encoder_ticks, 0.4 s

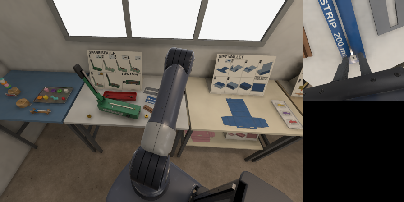R joints 72 65 72 0 43 92, 221 -497 775, 0 0 -100, 28 -96 0, 26. Torso joints 530. Base. Camera -13 90 1551, 39 -51 -77, -80 -60 0
2868,2788,2871,2050,2536,3089,26,530,0,0,2048

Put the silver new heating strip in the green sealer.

2868,2796,2872,2048,2522,3092,26,530,0,0,2048
